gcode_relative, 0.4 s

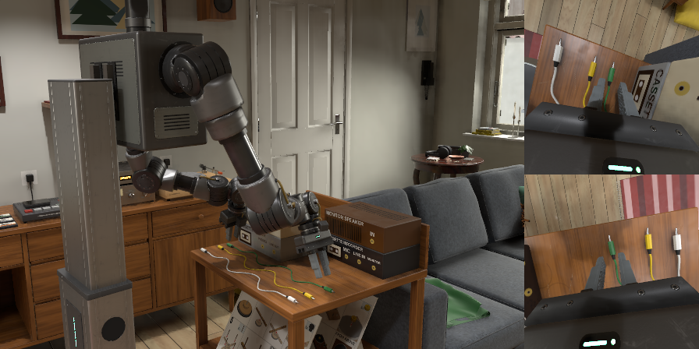R 480 -238 50, -1 -41 -91, -100 3 0, 24. L 489 225 51, 12 41 -91, 99 -2 12, 24. Base. Camera -582 -1259 645, 62 76 -20, 77 -64 -1

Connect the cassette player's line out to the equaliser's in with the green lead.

T1 G91 G1 X-0.7 Y-12.9 Z-27.2
T2 G91 G1 X1.9 Y11.4 Z-26.2 A-0.4 B-0.1 C-0.5 S24.3
